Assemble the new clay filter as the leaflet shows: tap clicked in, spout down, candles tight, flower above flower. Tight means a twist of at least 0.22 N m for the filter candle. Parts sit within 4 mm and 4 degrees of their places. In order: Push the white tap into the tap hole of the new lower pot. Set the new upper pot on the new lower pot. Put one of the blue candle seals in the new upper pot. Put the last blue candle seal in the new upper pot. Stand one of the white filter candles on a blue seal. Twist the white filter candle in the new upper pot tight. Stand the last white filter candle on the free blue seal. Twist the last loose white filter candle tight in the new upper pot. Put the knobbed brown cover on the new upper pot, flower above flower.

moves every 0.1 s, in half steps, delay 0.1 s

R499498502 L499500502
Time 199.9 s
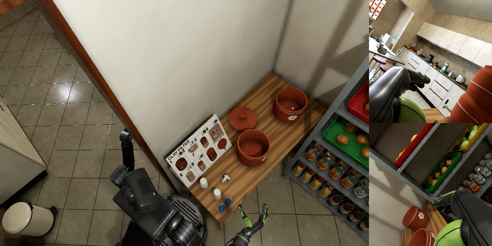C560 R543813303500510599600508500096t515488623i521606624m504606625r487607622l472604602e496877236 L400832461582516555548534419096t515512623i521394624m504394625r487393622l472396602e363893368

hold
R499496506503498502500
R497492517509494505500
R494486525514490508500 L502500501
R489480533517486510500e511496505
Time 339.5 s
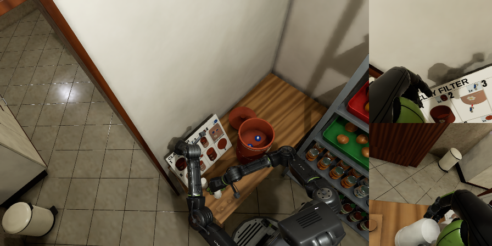C560 R504879337500600499402500480039t515518624i524571625m507573625r491540560l479540554e599829368 L466819380512599507579495439030t515484624i515423625m507456574r490460566l479461559e484795288

R510472507500496500500
R519448517500496500500r500501499l500501498
R527424529500494500500
R533410534500490500500e528448531
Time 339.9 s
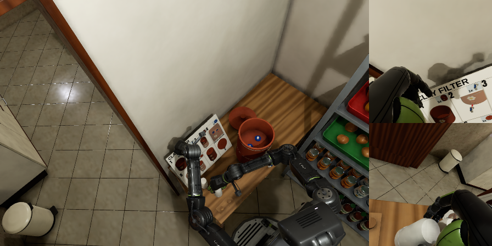C560 R505873339500600499403500478039t515518624i524571625m507573625r490540558l478541552e601826370 L466819380512599507579494439030t515484624i515423625m507456574r490460566l479461559e484795288

R536402537500490500500t502520496r500501499e532444531
R537402540500490500500e532444527
R535402539500490500500
R534400538500490500500r500502499
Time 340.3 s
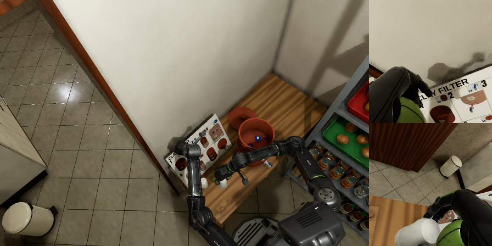C560 R514851349500600500405500470038t515518624i524571625m507573625r490542556l478541551e610812378 L466819380512599507579495439030t515484624i515423625m507456574r490460566l479461559e484794288

R534402536501490498500
R536402537501488498500
R536402537498488499500
R535402539498490499500
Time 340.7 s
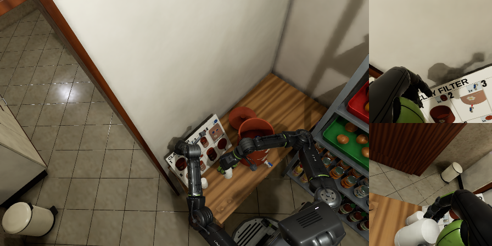C560 R522830358500600500408500462038t516518624i524571625m507573625r490543556l478541551e615802380 L466819380512599507579495439030t515484624i515423625m507456574r490460566l479461559e484794288

R535404539500490500500
R538406543500490500500
R543412547501490498500
R549418554501490498500e516458503
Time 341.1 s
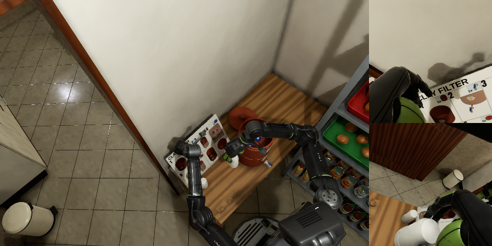C560 R531809367499600499411499455038t516518624i524571625m507573625r490543556l478541551e618794381 L466819380512599507579495439030t515484624i515423625m507456574r490460566l479461559e484794288

R555430560500488500500
R560444567500488500500
R566464570501488498500
R569482573501488498500
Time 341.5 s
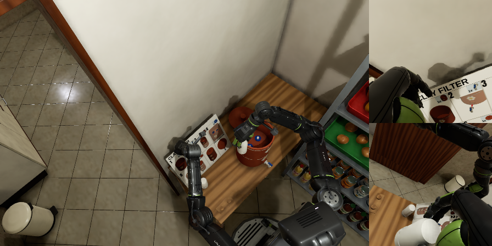C560 R544796382499600499415499447038t516518624i524571625m507573625r490543556l478541551e623788381 L466819380512599507579495439030t515484624i515423625m507456574r490460566l479461559e484794288

R570502576500488500500
R570516576500490500500
R570524576501490498500
R567530572501490498500e514498497 Le503496503
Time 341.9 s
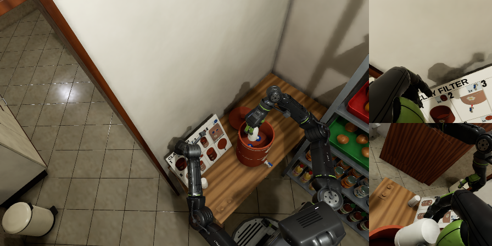C560 R559797399499600499420499440038t516518624i524571625m507573625r490543556l478541551e629789381 L466819381512599507579495439030t515484624i515423625m507456574r490460566l479461559e484795288

R554550558501492498500
R539568541503494499500
R521586522
R508590506
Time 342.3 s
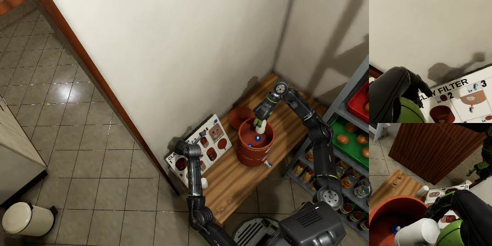C560 R570811411500600499424499436038t516518624i524571625m507573625r490543556l478541551e633793380 L466819381512599507579495439030t515484624i515423625m507456574r490460566l479461559e484794288

R503584497
R502568496
R500546496
R498524495
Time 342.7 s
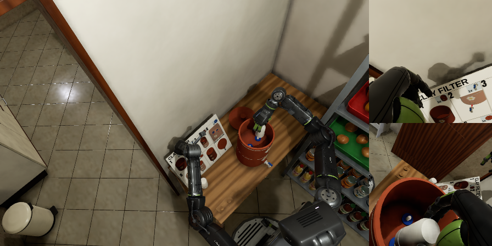C560 R571828412500600499424500436038t516518624i524571625m507573625r490543556l478541551e637800379 L466819381512599507579495439030t515484624i515423625m507456574r490460566l479461559e484794288

R500508496
hold
hold
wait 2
R498496495
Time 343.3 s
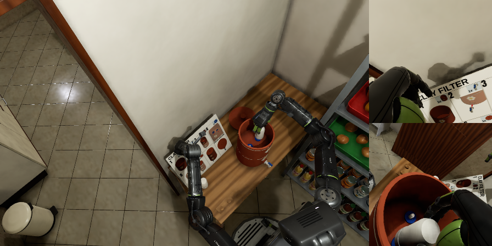C560 R571831412500600500424500436038t516518624i524571625m507573625r490543556l478541551e637800378 L466819380512599507579495439030t515484624i515423625m507456574r490460566l479461559e484794288

R498494495
hold
hold
hold
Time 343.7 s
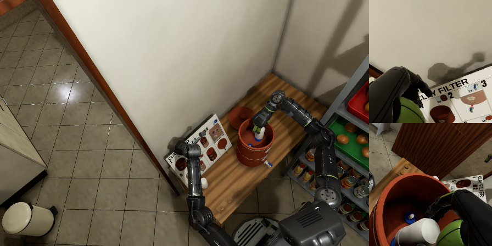C560 R571831412500600500424500436038t516518624i524571625m507573625r490543556l478541551e637800379 L466819380512599507579495439030t515484624i515423625m507456574r490460566l479461559e484794288

R499504497
R498512499
R498518499
R500520500e495502502
R501518498e497500501
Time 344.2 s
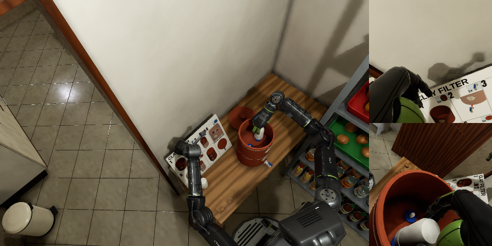C560 R570834412500600499424500435038t516518624i524571625m507573625r490543556l478541551e637801378 L466819381512599507579495439030t515484624i515423625m507456574r490460566l479461559e484794288

R499512497
R500510496
R500510496
R499510497
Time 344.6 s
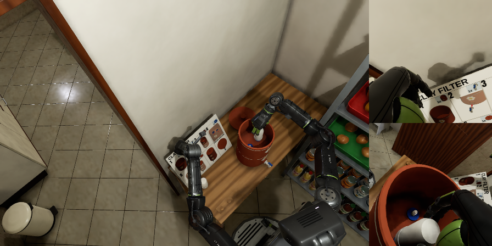C560 R570838412500600499424500436038t516518624i524571625m507573625r490543556l478541551e637802378 L466819381512599507579495439030t515484624i515423625m507456574r490460566l479461559e484794288

R499510497
R500508496
R500504496
hold
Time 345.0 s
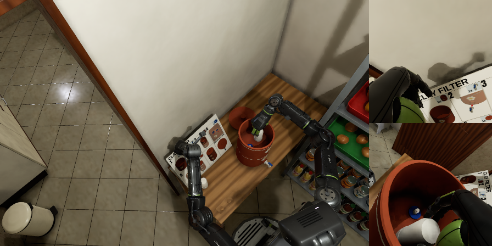C560 R571841412500600499424500436038t516518624i524570625m507572625r490543556l478541551e637803378 L466819381512599507579495439030t515484624i515423625m507456574r490460566l479461559e484794288

R497500497
hold
hold
R499500497501546498500
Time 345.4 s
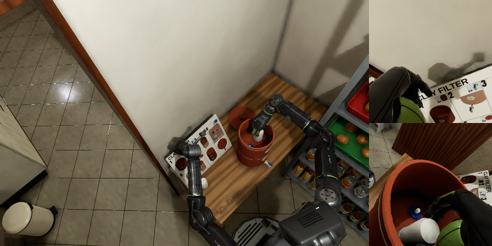C560 R571841412500600500423500436038t517518624i524570625m507572625r490543556l478541551e637803378 L466819380512599507579495439030t515484624i515423625m507456574r490460566l479461559e484794288

R499500497501592498500t500519496i498492498m499491497
R500500496502606501500
R500500496501602503500
R499498497501596503500t501518497i499494499m500493498
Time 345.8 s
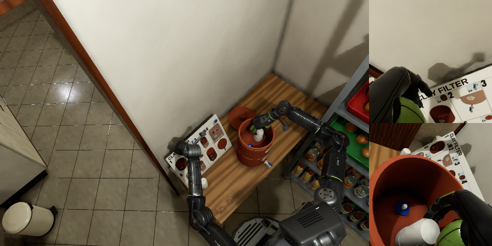C560 R571841412500600500400500502038t515517624i523570625m506571625r490543556l478541551e655801372 L467819380512599507579495439030t515484624i515423625m507456574r490460566l479461559e484794288

R499498497500590500500
R497500497500574500500t501512498i499496499m500495498
R497498497501540503500t500503500i500499500m500499500
Rt500499500i500502500m500501500
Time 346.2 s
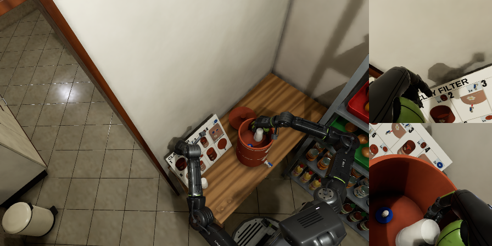C560 R570841412500600500414500551039t514516624i523570625m505572625r490543556l478541551e660799369 L466819380512599507579495439030t515484624i515423625m507456574r490460566l479461559e484794288

R499498497500500500500t501497500i500504500m500504500
R500498496500486500500t501495500i500509500m500508500r500499501l500500501
R500498496500456500500t501494500i500510500m500509500r500498504l500499503
R501496498501428498500t501496500m501506500r500499503l501497504e480504511
